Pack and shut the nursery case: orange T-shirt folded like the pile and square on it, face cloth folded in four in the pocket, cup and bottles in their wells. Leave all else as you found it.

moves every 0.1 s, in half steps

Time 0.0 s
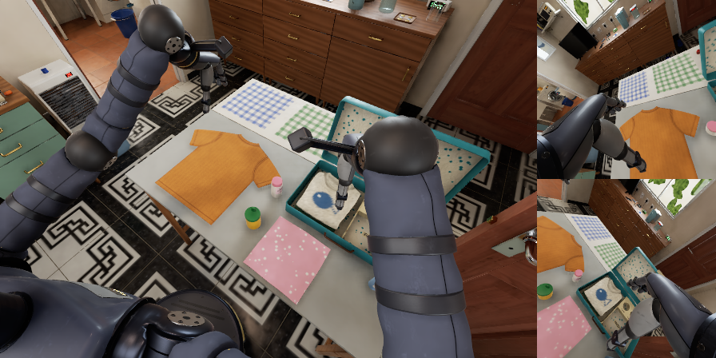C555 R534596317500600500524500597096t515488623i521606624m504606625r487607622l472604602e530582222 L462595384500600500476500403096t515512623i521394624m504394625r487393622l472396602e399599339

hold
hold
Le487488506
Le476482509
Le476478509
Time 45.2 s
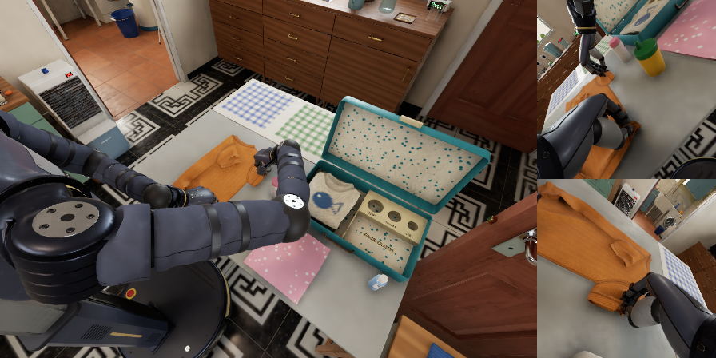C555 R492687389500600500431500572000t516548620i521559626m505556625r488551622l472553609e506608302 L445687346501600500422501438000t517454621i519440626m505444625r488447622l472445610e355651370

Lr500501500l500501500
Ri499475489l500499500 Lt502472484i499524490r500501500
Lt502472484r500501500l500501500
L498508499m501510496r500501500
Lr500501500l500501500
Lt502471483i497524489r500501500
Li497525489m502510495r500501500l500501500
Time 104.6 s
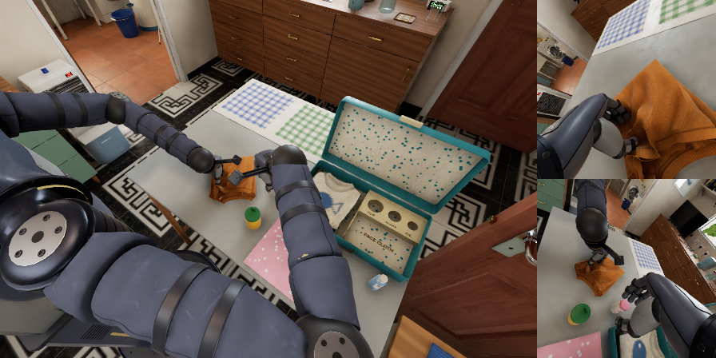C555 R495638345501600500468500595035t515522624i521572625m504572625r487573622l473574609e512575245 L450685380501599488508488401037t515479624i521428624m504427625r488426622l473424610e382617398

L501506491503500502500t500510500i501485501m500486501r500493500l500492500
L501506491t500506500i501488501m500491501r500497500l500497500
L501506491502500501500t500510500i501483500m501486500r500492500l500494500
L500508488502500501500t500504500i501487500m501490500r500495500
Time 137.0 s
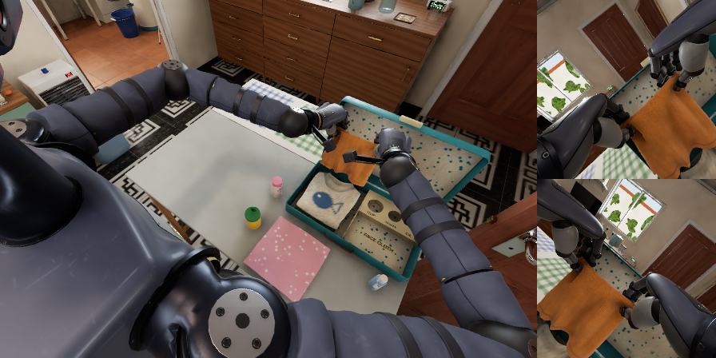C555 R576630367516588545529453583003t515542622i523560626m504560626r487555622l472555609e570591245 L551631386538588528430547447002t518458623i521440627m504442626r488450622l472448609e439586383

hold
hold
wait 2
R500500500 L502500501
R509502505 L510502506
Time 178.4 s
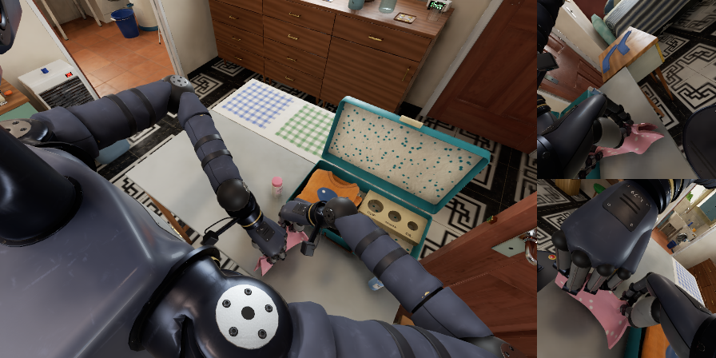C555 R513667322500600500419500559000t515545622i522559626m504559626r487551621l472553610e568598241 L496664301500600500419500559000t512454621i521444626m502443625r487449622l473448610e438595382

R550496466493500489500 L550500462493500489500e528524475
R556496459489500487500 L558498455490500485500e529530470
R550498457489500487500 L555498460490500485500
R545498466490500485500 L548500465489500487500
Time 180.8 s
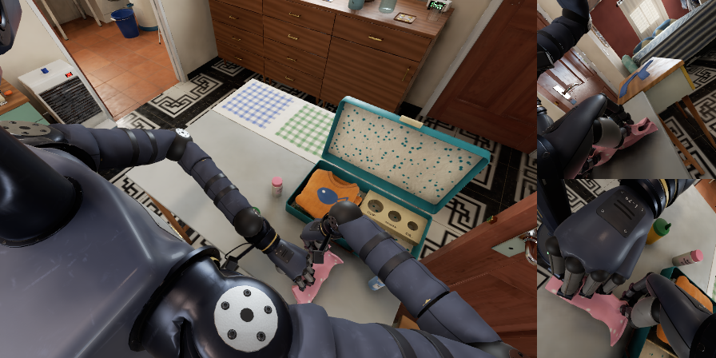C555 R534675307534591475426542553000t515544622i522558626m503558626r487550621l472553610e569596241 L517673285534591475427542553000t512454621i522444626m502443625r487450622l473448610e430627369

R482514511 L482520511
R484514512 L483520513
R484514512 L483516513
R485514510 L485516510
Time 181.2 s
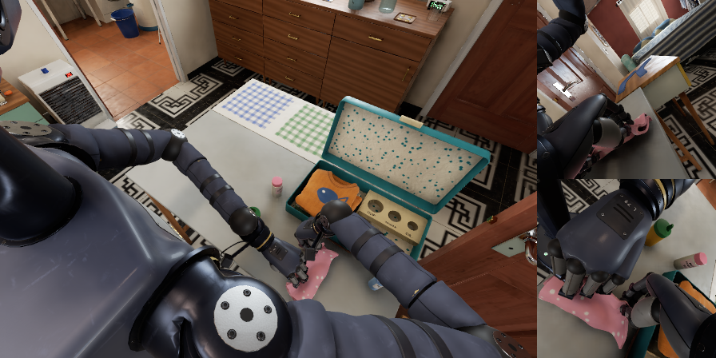C555 R530678309534591475427542553000t515544622i522558626m503558626r487550621l472553610e568599245 L514677288534591475427542553000t512454621i522444626m502443625r487450622l473448610e426628370

R486512513 L487516511
R488512514 L487514511
R489512512 L486512513
R487510511 L486510513
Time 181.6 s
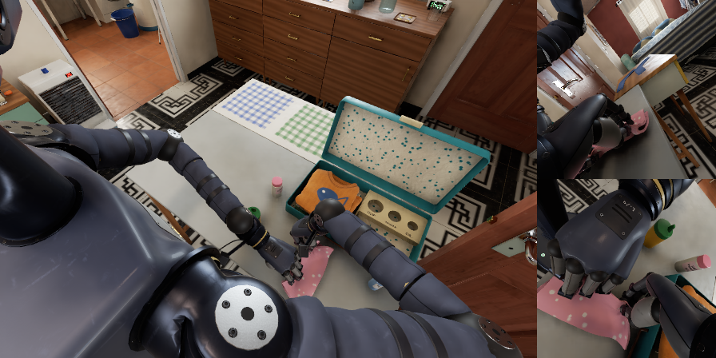C555 R528681312534591475426542553000t515544622i522558626m503558626r487550621l472553610e568601249 L511681290534591475427542553000t512454621i522444626m502443625r487450622l473448610e422629371

R488508509 L487510511
R486508508 L486512508
R486508508 L486512508
R485506510 L489508507
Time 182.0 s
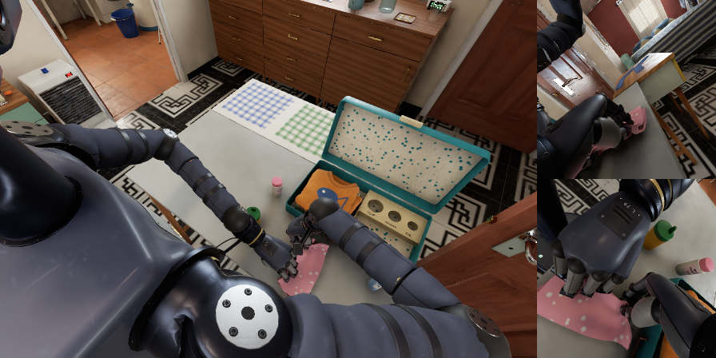C555 R525683314534591475426542553000t515544622i522558626m503558626r487550621l472553610e567603252 L508683292534591475427542553000t512454621i522444626m502443625r487450622l473448610e419630372

R487504511 L489508507
R488502509 L488506509
R489502507 L488504509
R490502506 L489502507
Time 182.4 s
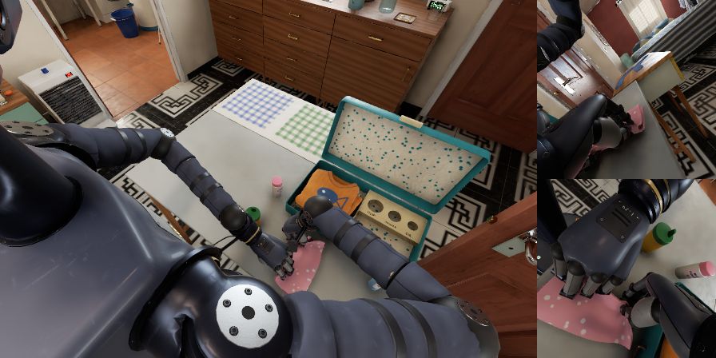C555 R522684316534591475426542553000t515544622i522558626m503558626r487551621l472553610e566605254 L506684294534591475427542553000t512454621i522444626m502443625r487450622l473448610e416630373

R490502506 L490502506
L494502503
hold
hold
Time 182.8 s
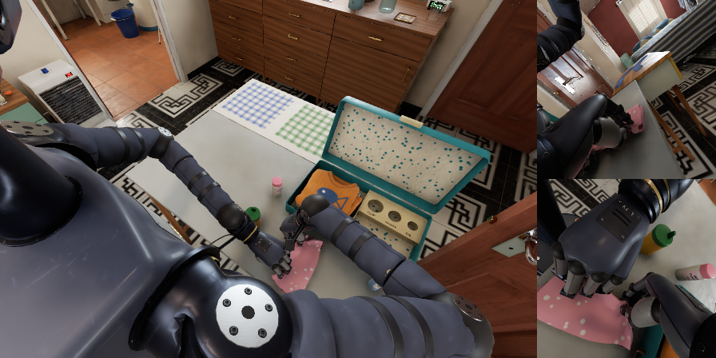C555 R521684317534591475427542553000t515544622i522558626m503558626r487551621l472553610e566606256 L504685295534591475427542553000t512454621i522444626m502443625r487450622l473448610e415630373

R499498502 L497500501502500501500t508471483
R496496502502500501500t504523489i498482493m501491496r500502500l500502500 L495498504502500504500t506479489i498517492m502509496r500498500l499498500
R494496506502500504500t501503498i498494497m501499498r500508500l499507500 L494498506502500504500t504499499i499504498m502501499r500492500l499492500
R494496506502500504500t500491502i498500499m501501499r500509500l500508500 L495498504502500504500t503510503i499498500m502498500l500493500
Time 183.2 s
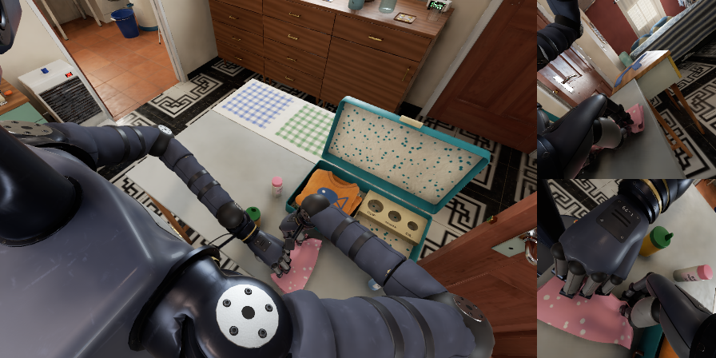C555 R520684317532592476426540554001t515543622i522559626m504559625r487555621l471557610e566606256 L503685296532592476426540554000t512455622i522443626m503441626r487445622l472443610e415628374

R493498505502500504500t500483502i498508499m500508499r501509500l501510500 L494498503502500504500t503520503i499490500m502492500r500486500l500486500
R493498505504500505500t500487502i499504499m500504500r500505500l501505500 L493498505502500504500t503515503i499495500m501498500r500496500l500495500
R493498505t500484501i500511500m500510501r500510500l501511500 L492500507502500504500t502517501i499488499m501491499r500490500l500490500
R493498505502500504500t500492500i500507500r500509500 L493500508504500505500t500508500i499488499m501492499r500493500l500492499
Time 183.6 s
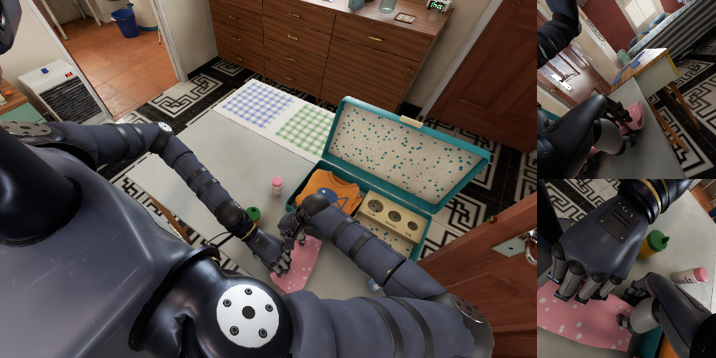C555 R518683319530593478425537555027t515525624i521567625m504567625r487566621l473568610e566606255 L501684297529593478425537555027t516475625i521434625m504432625r487434622l472432610e415627376

R492500507505500507500t500496500m500505500 L492500507506500506500t500504500i499488499m501492499
R492500507507502508500i500501500 L493500505507500508500i499492499m501496499
R491500504507502508500t500501500 L493500505507500508500i499496500
R491502504507500508500 L492500507507500508500m501502500
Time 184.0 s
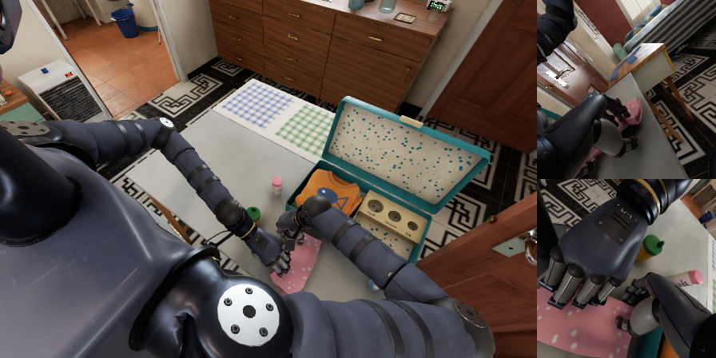C555 R516683320524596483423530557032t515523624i521570625m504570625r488570621l473572610e566606254 L500685299524595483423530556037t516477625i521425624m504424625r487430622l472427609e417624377

R492502507507500508500 L489502507506500510500i499500501m501504500e519476511
R491502508508500509500 L489500507507500511500i499501501m501505500
R489504507507500511500 L490500506508500509500t499500500i499502501m501505500
R490502506506500510500 L490500506507500508500i499502501m501506500
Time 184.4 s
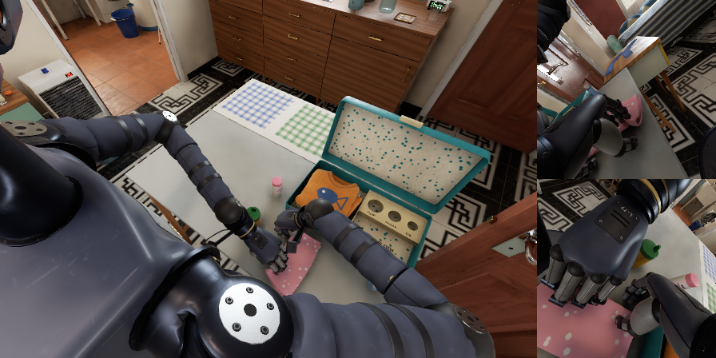C555 R514684322517598487421521558031t515524624i521570625m504570625r488570621l473572610e566607252 L497685300517598488421521557034t515477625i521428625m504427626r487430622l472427609e421620379

R492490507508500509500 L492490507506500510500
R493476508507500511500 L493476508507500511500i499501500m501505499
R494464506507500511500 L494466506509500512500
R496456502507500511500t500499500i500501500m500501500r500502500l500501500 L494460506509500512500t500501500i499498500m501502499r500499500l500499500
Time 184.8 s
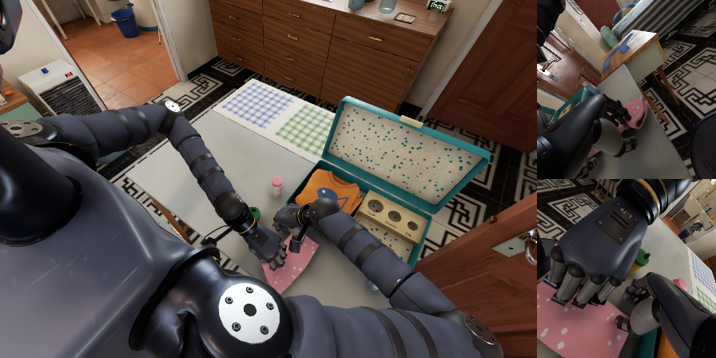C555 R512678323509599493420511559031t515524624i521570625m504570625r488570621l473572610e566606249 L495680302509599493419511558032t515477625i521431625m504430626r487430622l472427609e425613381

R500456500507506508500 L490458506507498508500
R504460498506514506500t500497500i500502500m500502500r500502500l500503500 L485460505503496506500t500502500i499496500m501500499r500497500l500498500
R507462495504518505500t500498500 L482466511503494506500i499495500
R512464491504518505500t500497500i500503500m500503500r500502500l500503500 L481468512504494505500t500502500i499494500m501499499r500497500l500498500
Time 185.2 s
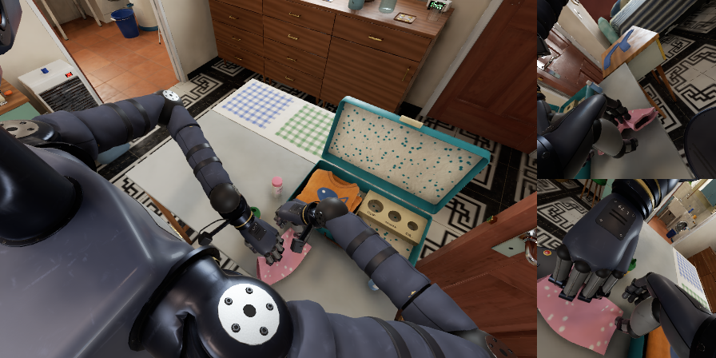C555 R513670323504600497426505567035t515521624i521572625m504572625r488573621l473575610e567602244 L492671304504600497417505556036t515479625i521428625m504427625r487427622l472425609e426606384

R518466485504518505500m500502500 L480470511502494504500
R521466480502518504500t500497500i500503500m500503500r500503500l500502500 L479470513502494504500t500503500i499494500m501499499r500498500l500497500
R523466476502516504500t500498500 L476472514503496506500e492470514
R524468479505516503500m500501500 L478474515503496506500e493472512
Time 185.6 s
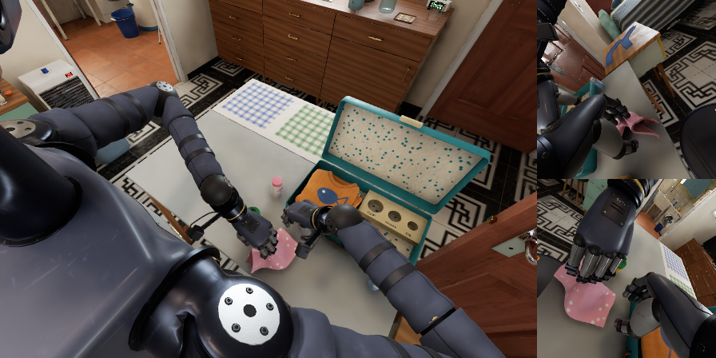C555 R518662319501600499435501576041t515519624i521575625m504575625r488576621l473577610e568596234 L487665307501600499415501553042t514481625i521424625m504423625r487425622l472422609e424602387

R515480486503510502500 L486484508e495482509
L495494504i499497501m501503499
hold
Li499498501
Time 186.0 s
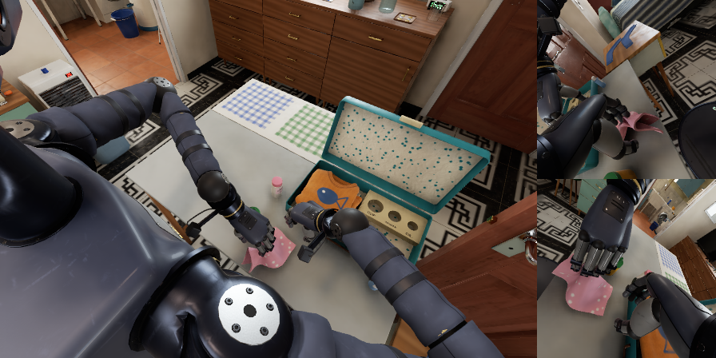C555 R519661317500600500437500578042t515519624i521575625m504575625r488576621l473577610e567594230 L486664308500600500415500552043t514482625i521422626m504425625r487425622l472422609e423599388

Li499500500m501502500
Li500501500
Li500502499
Li500502499
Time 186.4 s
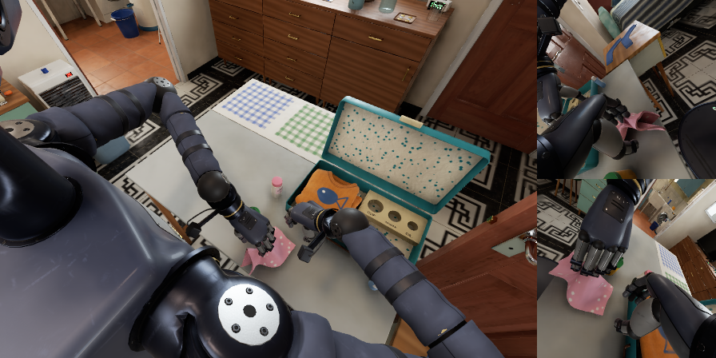C555 R519661317500600500437500578042t515519624i521575625m504575625r488576621l473577610e567594230 L486664308500600500415500552042t514482625i521422626m505426625r487425622l472422609e423599388

Li500502499
Li499503500
Lm500498501
hold
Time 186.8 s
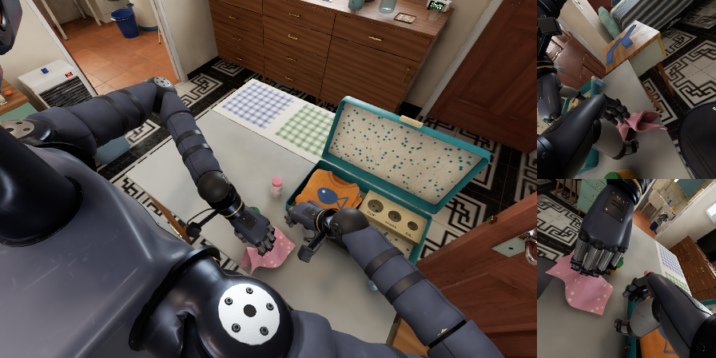C555 R519661317500600500437500578042t515519624i521575625m504575625r488576621l473577610e567594230 L486664308500600500415500552041t514482625i521424625m505427625r487425622l472422609e423599388

Li500503500m499497501
hold
hold
Li501500500
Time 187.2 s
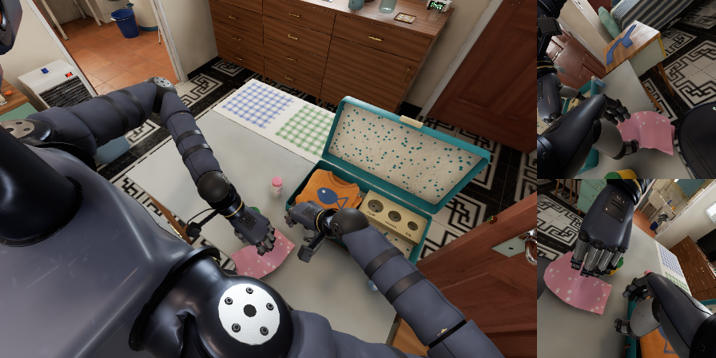C555 R519661317500600500437500578042t515519624i521575625m504575625r488576621l473577610e567594230 L486664308500600500415500552041t514482625i521426625m504424626r487425622l472422609e423599388

Li500499500
hold
Li500499500
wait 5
R500502500e501494503 L498494499
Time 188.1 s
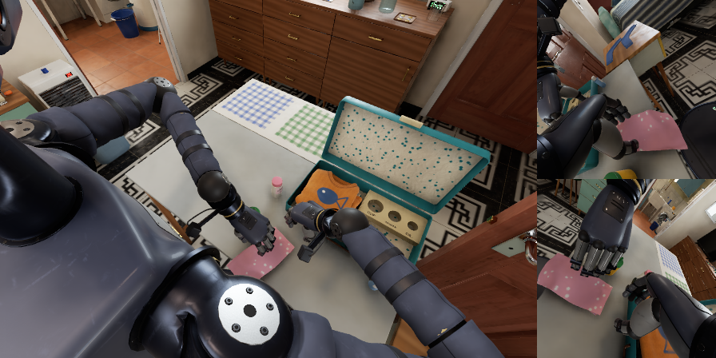C555 R519661317500600500437500578042t515519624i521575625m504575625r488576621l473577610e567594230 L486664308500600500415500552042t514482625i521425625m504424626r487425622l472422609e423599388

Re501486505 L498488499e501490498
Re500484504 L500480500e501482498
Re500484504 L500474500e501474498
Re499480506 L500468500e501468498
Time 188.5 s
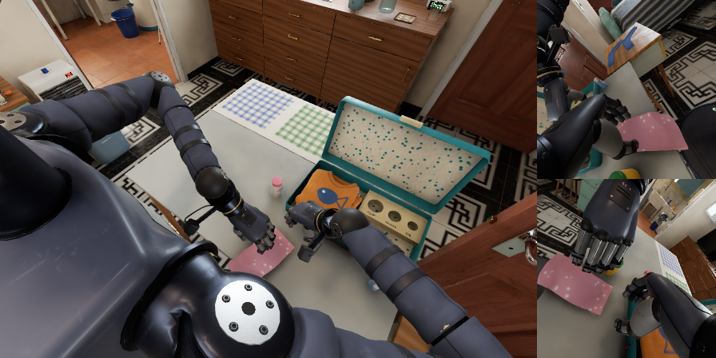C555 R519661317500600500437500578042t515519624i521575625m504575625r488576621l473577610e567591231 L486660308500600500415500552042t514482625i521425625m504424626r487425622l472422609e423595388

Re499478506 L500466500e501466498
Re497478505 L500462500e500464500
Re496480507 L500460500e500462500
Re496478507 L500460500e500460500
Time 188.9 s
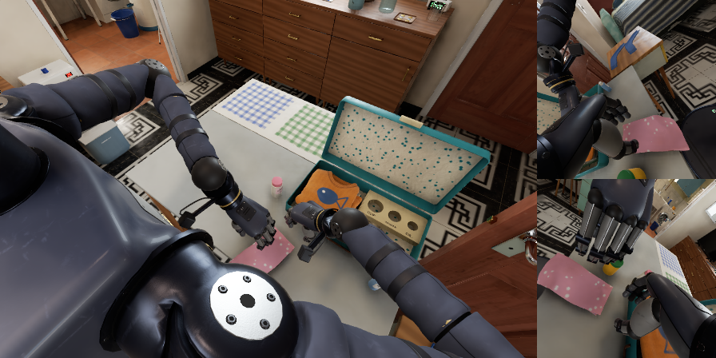C555 R519661317500600500437500578042t515519624i521575625m504575625r488576621l473577610e567586232 L486650308500600500415500552042t514482625i521425625m504424626r487425622l472422609e423587388

Re498476508 L500462500e501460498
Re498478508 L498466499e501464498
Re496482507 L498470499e500470500
R500498500e497484505 L500476500e500476500
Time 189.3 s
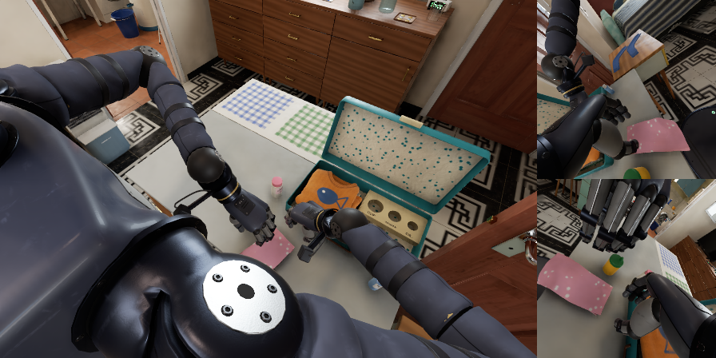C555 R519661317500600500437500578042t515519624i521575625m504575625r488576621l473577610e566581234 L486643308500600500415500552042t514482625i521425625m504424626r487425622l472422609e423580388

Re498488503 L500482500e500482500
R500498500 L500488500e500490500
Le500496500
hold
hold
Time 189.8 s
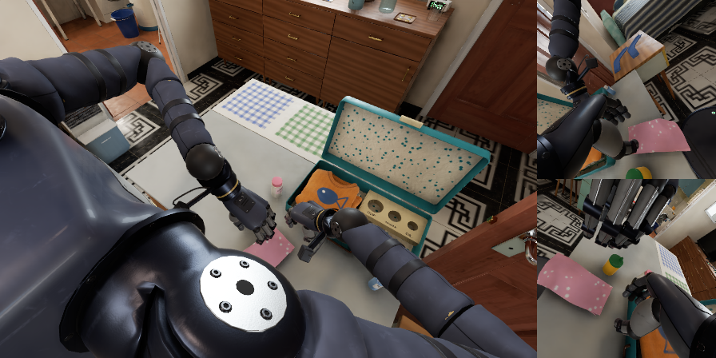C555 R519661317500600500437500578042t515519624i521575625m504575625r488576621l473577610e566580234 L486641308500600500415500552042t514482625i521425625m504424626r487425622l472422609e423577388

R495500497500508500500 L481496526500490500500t501501500i500499500m500499500r500498500l500499500
R491502495500518500500 L461490551500482500500t501502500i500497500m500498500r500497500l500498500
R487502495500520500500 L451488564501480498500
R484504495500520500500t500499500m500501500r500501500l500501500 L450490566501480498500t500503500i500497500m500498500r501497500l500497500e412480521
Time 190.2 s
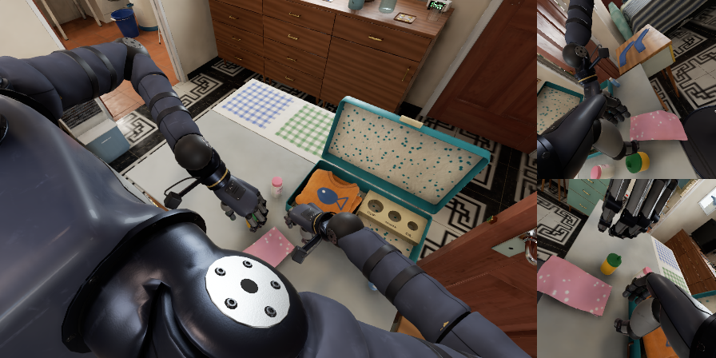C555 R517661316500600500445500584042t515519624i521575625m504575625r488576621l473577610e565581232 L479640317500600500410500543045t515483625i521423625m504423626r487422622l472421609e410576392

R487504495500520500500 L451494564502480501500
R488506493500520500500i500501500 L451496564501480503500t500503500i500498500m500497500r500498500l500497500
R488508493500520500500 L453498565500480500500
R482508494500520500500t500499500l500501499 L452500567500480500500t500503500i500497500m500497500r500498500l500498500
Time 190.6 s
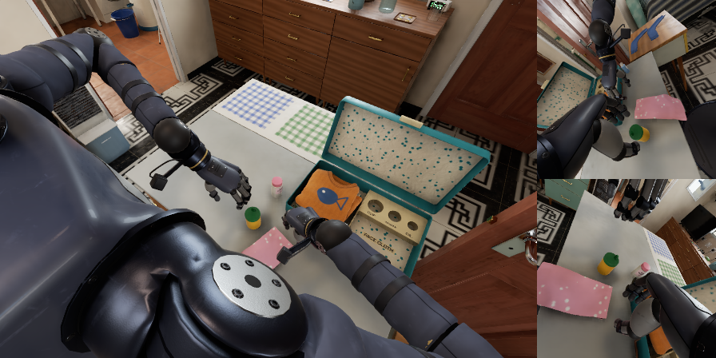C555 R515663315500600500459500591043t515518624i521576625m504576625r488577621l473578610e563585230 L469639331501600500404500529051t515486625i521421625m504420626r487420622l472417609e390572394

R478508494498526499500 L450500570500480500500i500498500
R476508493498532499500i500501500m500501500r500501500l500501500 L451500576500478500500t500503500i500497500m500498500r500497500l500498500
R477510491500534500500 L452500579502478501500e407464481
R476510493500534500500t500499500l500501500 L452502579502478501500t500502500i500497500m500498500r500497500l500497500
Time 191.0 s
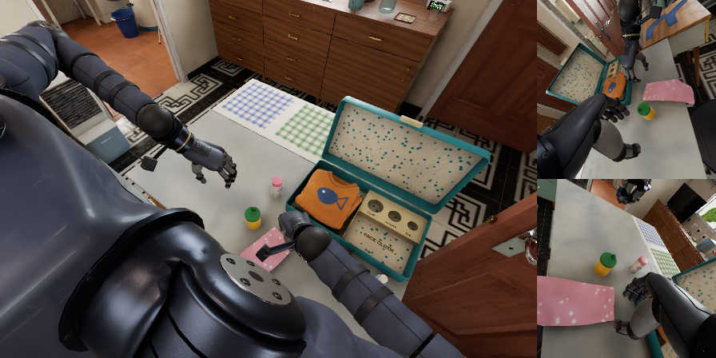C555 R510664314500600499476501597044t515517624i521577625m504577625r488577621l473579609e558592227 L460639345501600500401501515056t515489625i521418625m504418626r488417622l472415609e368566390

R476512493500534500500 L452500574500476500500l501499500
R473512494501536498500m500501500r500501500 L454500568499476502500t500502500i500498500m500497500r500498500l501498500
R474512497501536498500 L454500564500478500500
R474512497500534500500 L457502558500478500500
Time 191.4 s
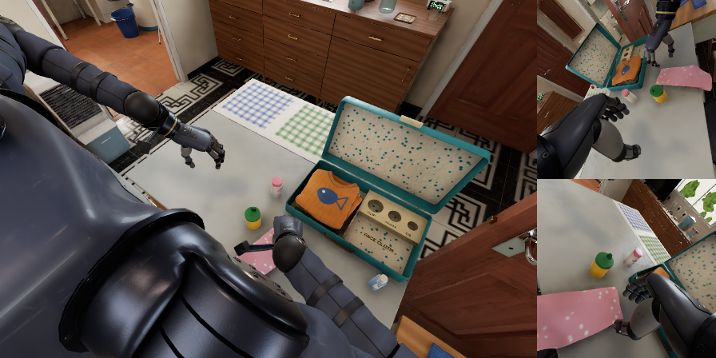C555 R505667313500600500506500600046t515516624i521577625m504578625r488578621l473580609e551602225 L448639362501600500400501496061t515491625i521415625m504415626r488415622l473412609e352561383

R475512495500532500500 L464502551502482501500
R474512492501530498500e463540500 L469504545502486501500
R474512492501530498500 L471504539500488500500
R474514492501530498500 L473504535500488500500
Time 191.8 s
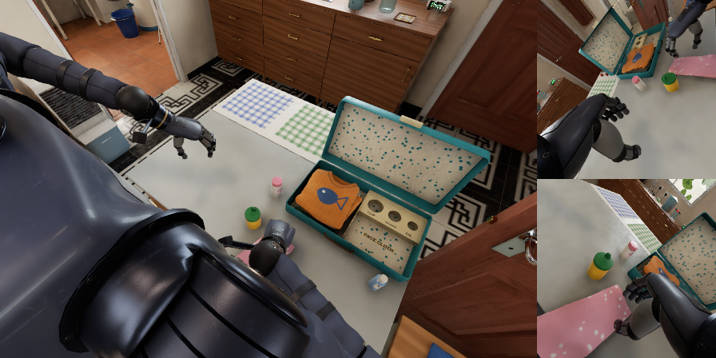C555 R500669311500600500526500596046t515516624i521577625m504578625r488578621l473580609e543611224 L442640371501600501401501485061t515491625i521415625m504414626r488415622l473412609e344559377

R475514490501530498500 L475504532500488500500
R475514490501530498500 L478504526500488500500
R477516491500530500500 L482504524500488500500
R481516493500528500500 L486502520500490500500
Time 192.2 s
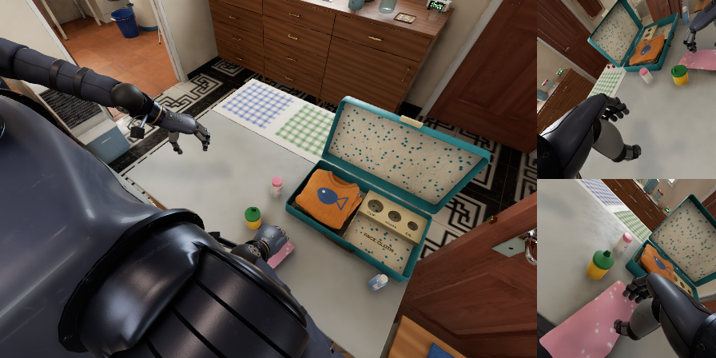C555 R494673309501600501550499586046t515516624i521577625m504578625r488578621l473580609e532619224 L436640378501600500403501475061t515491625i521415625m504414626r488415622l473412609e340558373

R483516493501526498500 L490500513499492502500
R486516492501524498500 L491498508499494502500
R488516493501522498500 L492498507502494501500
R489516496501520498500e469516505 L492500507
